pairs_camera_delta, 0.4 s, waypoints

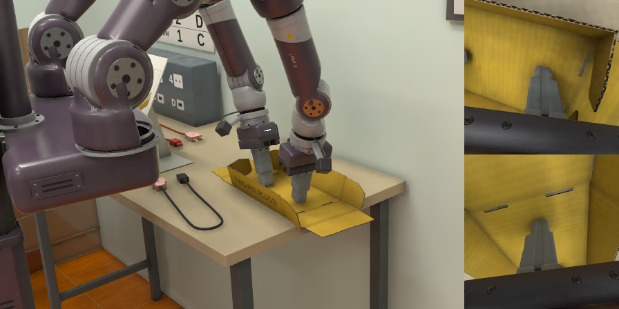R 136 82 1385, -6 83 56, -90 19 -40, 0. L 74 54 1488, 20 97 10, -46 1 89, 0. Base. Camera 1374, -7 -94 -34

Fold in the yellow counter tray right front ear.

R: position x=-9 y=-48 z=-45 rotation rx=-0.7 ry=+22.9 rz=+13.7 grip=+1 | L: position x=+1 y=+8 z=+2 rotation rx=+0.0 ry=+0.0 rz=-0.1 | base forward=+0 left=+0 turn_left=+0.0
